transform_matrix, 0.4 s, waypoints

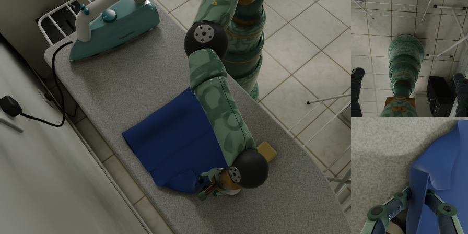R 378 -555 910, -15 -31 -94, -99 2 15, 0, tips 0 0 97, 0 8 99. L 357 -25 1144, 0 0 -100, 0 -100 0, 83, tips 0 50 96, 0 -49 97. Camera 383 -651 1533, -27 23 -94, 63 77 1
right matrix: 0.033 -0.988 -0.151 0.378 -0.950 0.016 -0.313 -0.555 0.312 0.154 -0.938 0.910; gripper: 0.000; thumb: 0.000 0.000 0.097; index: 0.000 0.008 0.099
left matrix: 1.000 0.001 -0.002 0.357 0.001 -1.000 0.003 -0.025 -0.002 -0.003 -1.000 1.144; gripper: 0.083; thumb: 0.000 0.050 0.096; index: 0.000 -0.049 0.097

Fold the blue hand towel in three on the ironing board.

right matrix: 0.032 -0.988 -0.152 0.377 -0.950 0.017 -0.312 -0.554 0.310 0.154 -0.938 0.910; thumb: 0.000 0.019 0.084; index: 0.000 -0.021 0.080
left matrix: 1.000 0.001 -0.002 0.357 0.001 -1.000 0.004 -0.025 -0.002 -0.004 -1.000 1.143
